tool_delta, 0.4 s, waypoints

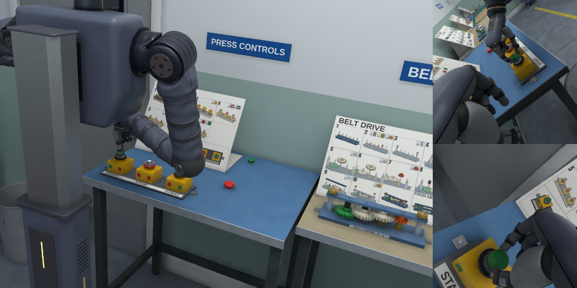R -300 611 1375, 1 100 3, -7 -3 100, 13, tips 15 28 124, 15 67 125, 7 44 66, -10 42 59, -21 41 53. L -525 529 1529, 22 97 -13, -83 26 49, 19, tips 15 -23 125, 15 -70 125, 6 -43 74, -10 -41 66, -22 -39 59. Camera 700, 3 38 93, 100 -8 0

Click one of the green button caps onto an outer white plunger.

R499501498500500500501t501499500i500501500m500500500r500500500l500499501 L500500500500500500501t500500500i500501500m500500500r500500499l500500499
